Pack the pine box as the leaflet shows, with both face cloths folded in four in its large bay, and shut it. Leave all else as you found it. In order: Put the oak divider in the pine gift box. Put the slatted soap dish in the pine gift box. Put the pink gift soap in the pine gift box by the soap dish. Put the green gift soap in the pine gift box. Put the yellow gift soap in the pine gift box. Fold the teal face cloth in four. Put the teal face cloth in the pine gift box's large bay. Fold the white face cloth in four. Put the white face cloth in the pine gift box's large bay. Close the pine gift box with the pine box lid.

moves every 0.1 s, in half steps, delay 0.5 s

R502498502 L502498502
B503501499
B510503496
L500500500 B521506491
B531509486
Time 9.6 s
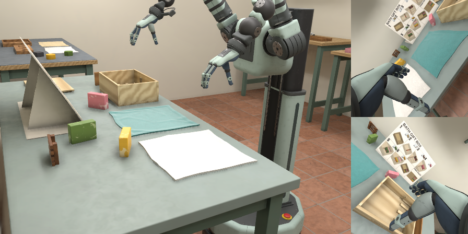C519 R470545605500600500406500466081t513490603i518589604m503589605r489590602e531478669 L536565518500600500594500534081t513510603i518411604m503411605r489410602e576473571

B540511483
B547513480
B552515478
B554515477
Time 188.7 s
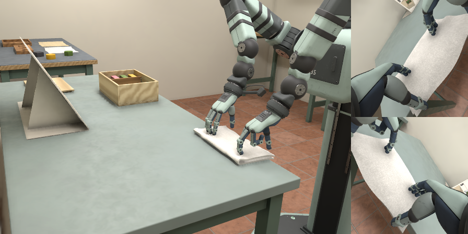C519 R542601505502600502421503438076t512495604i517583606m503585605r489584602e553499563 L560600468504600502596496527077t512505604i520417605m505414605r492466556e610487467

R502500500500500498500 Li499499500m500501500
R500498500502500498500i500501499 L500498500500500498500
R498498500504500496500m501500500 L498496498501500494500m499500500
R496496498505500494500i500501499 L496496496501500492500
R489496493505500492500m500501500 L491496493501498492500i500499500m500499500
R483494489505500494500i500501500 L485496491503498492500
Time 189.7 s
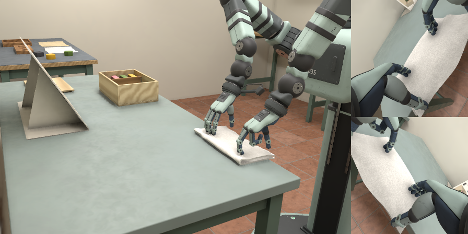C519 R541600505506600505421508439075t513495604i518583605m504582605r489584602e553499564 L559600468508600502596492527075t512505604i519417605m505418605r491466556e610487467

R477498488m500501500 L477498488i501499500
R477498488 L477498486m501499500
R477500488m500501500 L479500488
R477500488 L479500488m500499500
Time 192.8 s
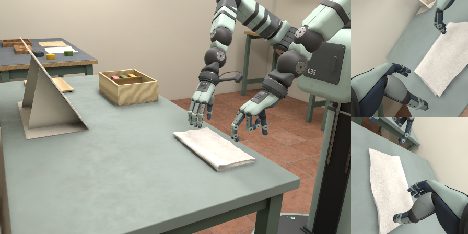C519 R525589493501600502453502412063t513502605i518578605m503577605r489578602e551500571 L552581449503600502594497535076t512505604i520416605m505417605r492466556e622480460

R512502477500462500500 L559472459500494500500
R512504475500462500500 L559472463
R512508475500466500500 L556474469500496500500
R512510477500470500500 L550480474500496498500e533488515
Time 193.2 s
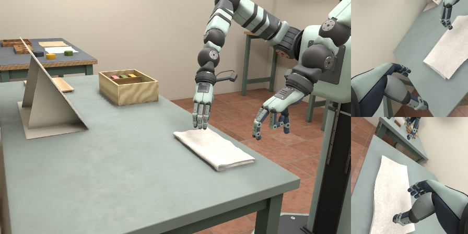C519 R525589489500600500479500402064t512501605i518578605m503577605r489578602e549502570 L563576439501600500592499538076t512505604i520416605m505417605r491466556e634475455

R512512475500470500500 L548484476500496498500e488476565
R512516473498468500500 L546482476e459474588
R512516475498470500500 L542480480498498500500e464484569
R510514477500474500500 L537482483e479494540
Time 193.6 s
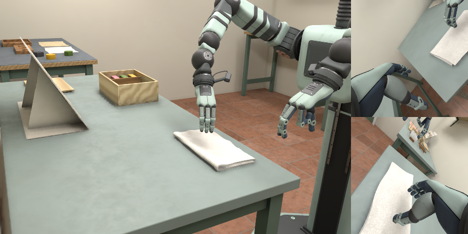C519 R527590484500600500507500400064t512501605i518578605m503577605r489578602e548505565 L575570430500600501591500541076t512505604i520416605m505417605r492466556e648472452

R510510479500480500500 L529490487500498500500e486498521
R511508485500486500500 L521494490e487500511
R505504494500492500500 L514496495e488502505
hold
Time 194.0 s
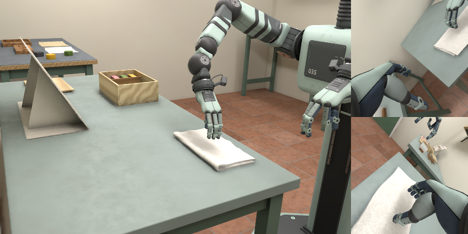C519 R530592478500600500529500404064t512501605i518578605m503577605r489578602e548510558 L585566424501600501590499543076t512505604i520416605m505417605r492466556e649468462

R500498502
hold
hold
hold
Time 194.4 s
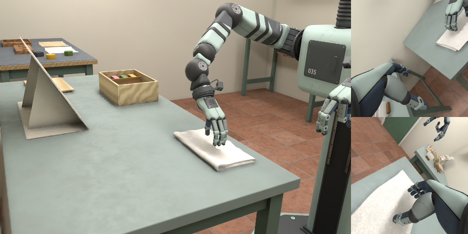C519 R531595473500600500544500410064t512501605i518578605m503577605r489578602e548514552 L591564421500600500590500545076t512505604i520416605m505417605r492466556e646467469

hold
hold
L500498504
hold
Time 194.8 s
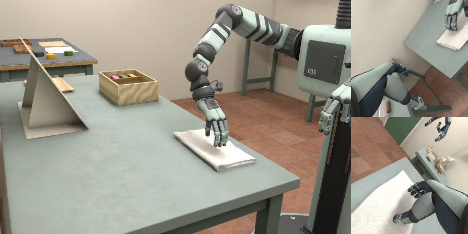C519 R532595473500600500545500411064t512501605i518578605m503577605r489578602e548515551 L591564420501600500590499545076t512505604i520416605m505417605r492466556e646467469

L500498502
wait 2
R502502502
R502504502
R502506502
R502510502
R502514502498500500500
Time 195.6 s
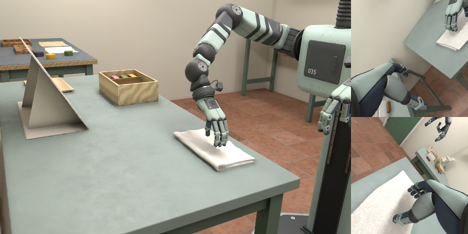C519 R532595473500600500545500411064t512501605i518578605m503577605r489578602e548515551 L591564420501600500590499545076t512505604i520416605m505417605r492466556e646467469

R500518502
R500516502
R502514502
R502510502
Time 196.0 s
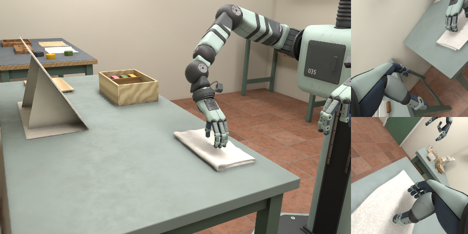C519 R532596473500600500545500411064t512501605i518578605m503577605r489578602e548515551 L591564420501600500590499545076t512505604i520416605m505417605r491466556e646467469

R502506502
hold
R502502502
Rm500501500
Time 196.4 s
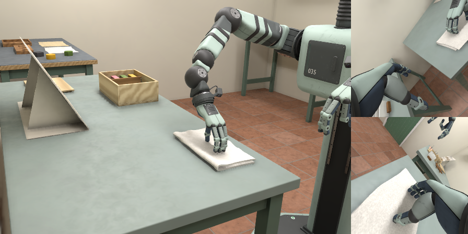C519 R531600473500600499545499411064t512501605i518578605m503577605r489578602e548518550 L591564420501600500590499545076t512505604i520416605m505417605r491466556e646467469

hold
Rt500501500i500498500m500499500r500498500
R502502502t500504500i500495500m500495500r500495500
R502504502498500498500i500495500r500495500
Rt500505500i500495500m500495500r500495500
Rt500505500i500495500m500495500r500495500
Ri500495500m500495500r500495500
Rt500505500i500495500m500495500r500495500
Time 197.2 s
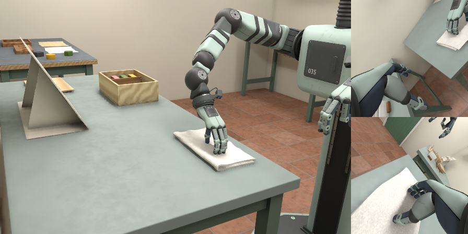C519 R532601473500600499545499411063t512501605i518577605m503577605r489577602e548518550 L591564420501600500590499545076t512505604i520416605m505417605r492466556e646467469

Rt500505500i500495500m500495500r500495500
Rt500505500i500495500m500495500r500495500
Rt500505500i500495500m500495500r500495500
Rt501505500i500495500m500495500r500495500
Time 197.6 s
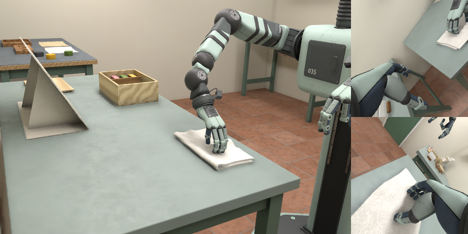C519 R532601473501600498545498411054t512504604i518571605m503571605r489570602e547519550 L591564420501600500590499545076t512505604i520416605m505417605r492466556e646467469

Rt501506500i500495500m500496500r500495500
Ri500495500m500496500r500495500
Rt500505500i500495500m500496500r500495500
Rt500505500i500495500m500496500r500495500
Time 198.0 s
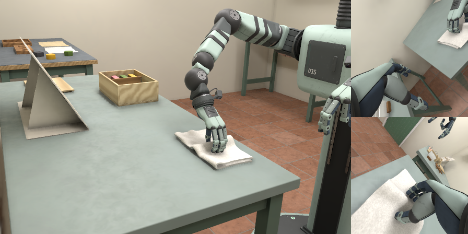C519 R532601473501600498545498411046t512507604i517566605m503566605r489564602e547519550 L591564420501600500590499545076t512505604i520416605m505417605r492466556e646467469

Rt500505500i500495500m500496500r500495500
Rt500505500i500495500m500496500r500495500
Rt500506500i500495500m500496501r500495500
Ri500494500m500496501r500495500
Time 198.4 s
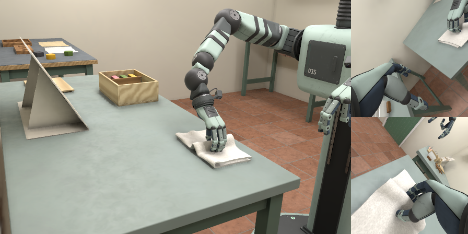C519 R532601473501600498545498411038t513511604i517562605m503561605r489559602e547519550 L591564420501600500590499545076t512505604i520416605m505417605r492466556e646467469

Rt500506500i500494500m500496500r500495500
Rt500506500i500494500m500495500r500495500
R500504504t500506500i500493500m500495500r500494500
Rt500507500i500493499m500495500r500494500
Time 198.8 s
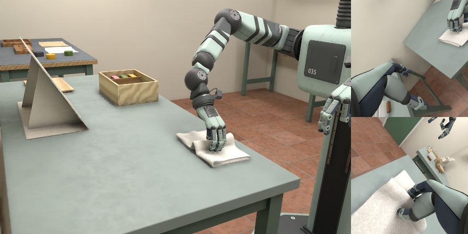C519 R532601472501600498545498411028t512515604i517556606m503556605r489553602e547519550 L591564420501600500590499545076t512505604i520416605m505417605r492466556e646467469

Rt500507500i500492499m500495500r500494500
Rt500507500i500493499m500495500r500494499
Rt500504499i500493498m500495500
Ri500493498m500494500
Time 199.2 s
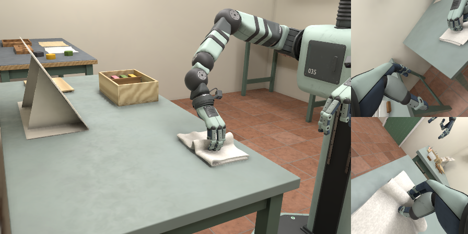C519 R532601472501600498545498411017t512520605i518550606m503550605r489547602e547519550 L591564420501600500590499545076t512505604i520416605m505417605r492466556e646467469

Ri500498500m500494500
Rt501508499i499498499m500499499
Rt501514497i499495498m500498498
Rt501519496i499493498m500497498
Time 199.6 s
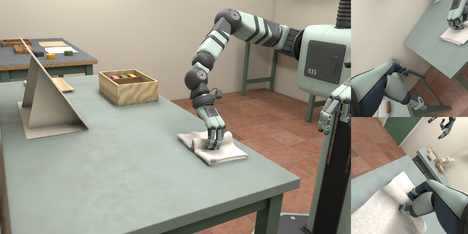C519 R532601473501600498545498411010t512523606i518544606m503545606r489540602e547519550 L591564420501600500590499545076t512505604i520416605m505417605r492466556e646467469

hold
Rm501496498
hold
Ri499492497
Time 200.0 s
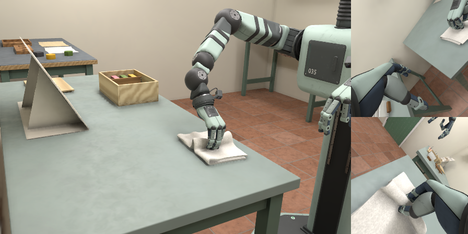C519 R532601472501600498545498411008t512521605i518542605m503542606r489539602e547519550 L591564420501600500590499545076t512505604i520416605m505417605r492466556e646467469

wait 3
R502502502t502522493i499488495m500493497
R502498502t503527490i499485494m500492496
R502494502
R502488502t503527490
R500478502m502492496
R500472502
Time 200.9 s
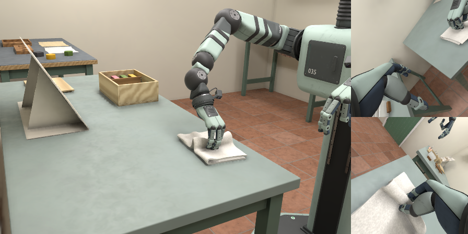C519 R532601473501600498545498411007t512524606i517543606m504543606r489539602e547519550 L591564420501600500590499545076t512505604i520416605m505417605r492466556e646467469

R500466502500500502500t503527490m501491496
R500464502
R500460502
R502458502502500500500i499485493
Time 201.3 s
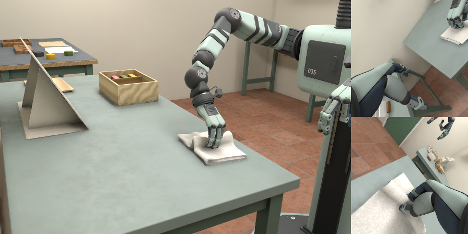C519 R532600473501600498545498411005t512525605i517542606m502543606r489539602e547518551 L591564420501600500590499545076t512505604i520416605m505417605r492466556e646467469

R502454502
R500454502
R500456502
R500458500
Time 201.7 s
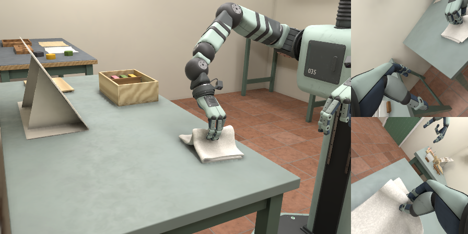C519 R531593473500600498545498411005t512525605i517542606m503543606r489539602e548514552 L591564420501600500590499545076t512505604i520416605m505417605r492466556e646467469

R500458500
R498456500
R498456502
R498456500
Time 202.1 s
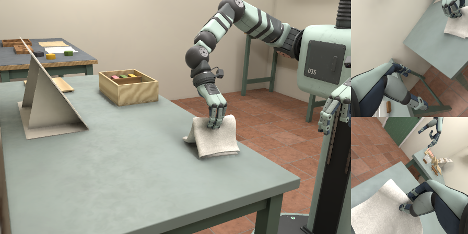C519 R531585473500600499545499411005t512525605i518542606m503543606r489539602e550509553 L591564420501600500590499545076t512505604i520416605m505417605r492466556e646467469

R500458500
R500462500
R498466500
R498472500
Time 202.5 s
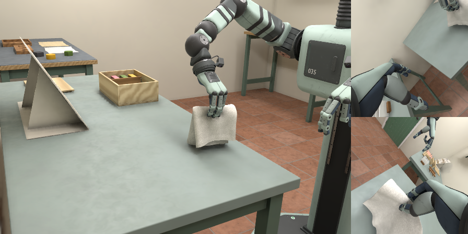C519 R531576472500600499545499411005t512525605i518542606m503543606r489539602e552505554 L591564420501600500590499545076t512505604i520416605m505417605r491466556e646467469

R498476500
R498480500
R498486500
R498492502
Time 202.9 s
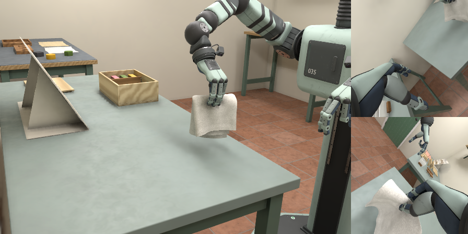C519 R530567472500600499545499411005t512525605i518542606m503543606r489539602e553502554 L591564420501600500590499545076t512505604i520416605m505417605r492466556e646467469

R500496502
hold
R502498502
hold
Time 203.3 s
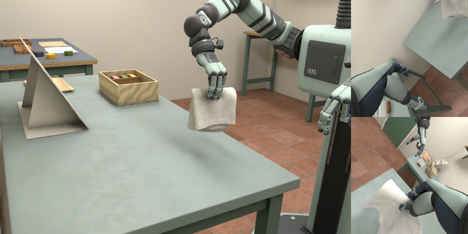C519 R530562472500600499545499411005t512525605i518542606m503543606r489539602e554500554 L591564420501600500590499545076t512505604i520416605m505417605r492466556e646467469

hold
hold
hold
R500498504
